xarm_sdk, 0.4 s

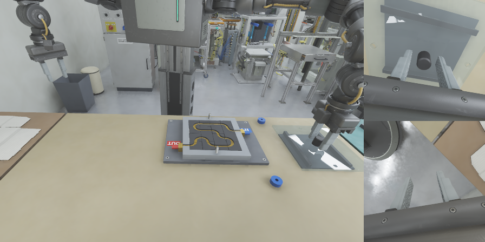R 405 -340 994, 0 0 -100, 94 -33 0, 45. L 384 634 894, 0 0 -100, 96 28 0, 45. Base. Camera 924 325 1265, -79 -22 -57, -28 96 2
right.set_servo_cartesian([405.1, -339.6, 994.0, 180.0, 0.0, 70.6])
right.set_gripper_position(348)
left.set_servo_cartesian([383.5, 634.4, 894.3, 179.9, 0.1, 106.0])
left.set_gripper_position(348)
base.move(0.0, 0.0, 0.0)

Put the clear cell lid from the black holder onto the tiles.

right.set_servo_cartesian([405.2, -339.7, 993.9, 180.0, 0.0, 70.6])
left.set_servo_cartesian([383.6, 634.5, 894.6, 179.9, 0.1, 106.0])
left.set_gripper_position(85)
base.move(0.1, 0.0, 0.0)
